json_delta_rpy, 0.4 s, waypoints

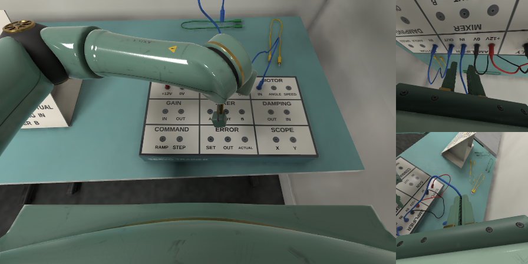R 627 -46 349, -4 81 -58, 67 45 59, 3. L 482 -81 149, 60 -25 -76, 38 92 -1, 21. Base. Head 0 66. Camera 179 0 498, 40 0 -91, 0 -100 0

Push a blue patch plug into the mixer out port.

{"right": {"position": {"x": 0.1, "y": 0.0, "z": 0.1}, "grip": 0.00}, "left": {"position": {"x": 16.9, "y": 34.6, "z": 78.8}, "rotation": {"roll": 0.7, "pitch": 0.9, "yaw": -13.6}}}
